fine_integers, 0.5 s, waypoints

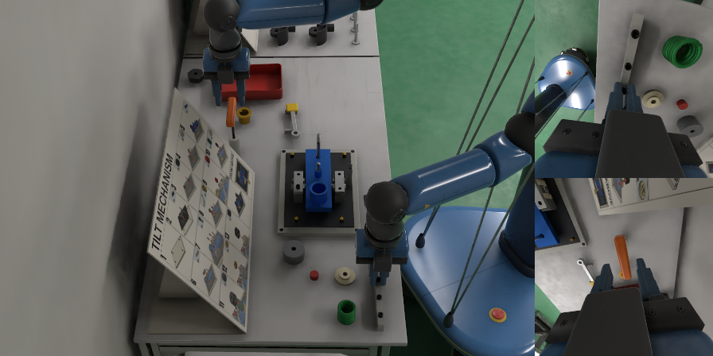R 685 -226 168, 0 0 -100, 90 -43 0, 40. L 571 253 40, 0 0 -100, 90 -43 0, 9. Base. Camera 1071 986 1286, -24 -63 -74, -92 40 -4
68486,-22625,16846,-26514,-16831,-53,4005,57093,25255,3954,26555,16763,20,873,0,0,0

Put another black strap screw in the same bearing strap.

68483,-22634,16851,-26514,-16831,-55,4005,57255,23550,9739,26092,17439,58,0,-5,-10,-3
